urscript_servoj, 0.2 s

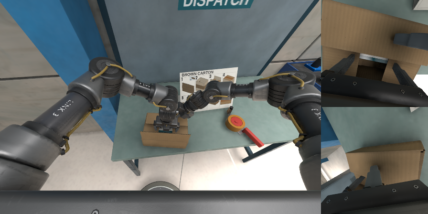R joints 82 29 -113 93 -31 7 -25, 526 -77 977, 2 58 -82, -3 -82 -58, 0. L joints 86 -9 -117 87 -64 -8 1, 458 -33 956, 10 -1 -100, -9 -100 0, 110. Torso joints 898. Base. Head 0 52. Camera 123 0 1588, 62 0 -78, 0 -100 0
servoj([1.4226, 0.5017, -1.9775, 1.6200, -0.5431, 0.1181, -0.4353]) # right
rq_move(255) # right
servoj([1.5059, -0.1489, -2.0405, 1.5220, -1.1116, -0.1364, 0.0169]) # left
rq_move(1) # left
set_torso([0.898])
set_base([0.000, 0.000, 0.0000])
set_head([-0.0004, 0.8990])

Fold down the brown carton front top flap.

servoj([1.4064, 0.4924, -1.9824, 1.5956, -0.5352, 0.1122, -0.4505]) # right
rq_move(254) # right
servoj([1.5542, -0.1383, -2.0007, 1.5775, -1.1514, -0.1090, 0.0570]) # left
rq_move(0) # left
